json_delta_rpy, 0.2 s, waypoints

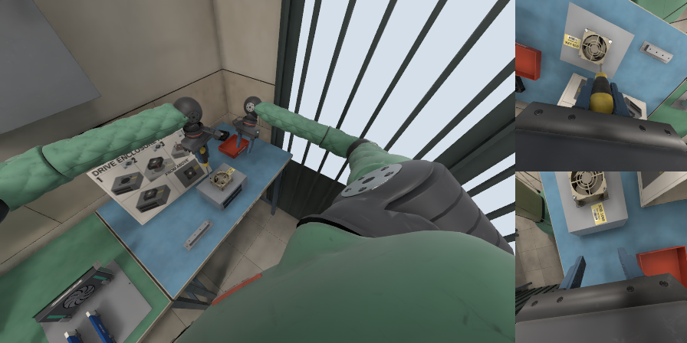R 684 -402 163, -12 41 -91, 96 28 0, 60. L 652 -185 257, 0 0 -100, -43 90 0, 29. Base. Head -38 50. Camera 125 -54 766, 50 -39 -77, -62 -79 0

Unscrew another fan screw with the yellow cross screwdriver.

{"right": {"position": {"x": 0.1, "y": -0.2, "z": -0.1}}, "left": {"position": {"x": 0.7, "y": -0.2, "z": -3.6}, "rotation": {"roll": -0.2, "pitch": 0.3, "yaw": 19.5}, "grip": 0.00}}
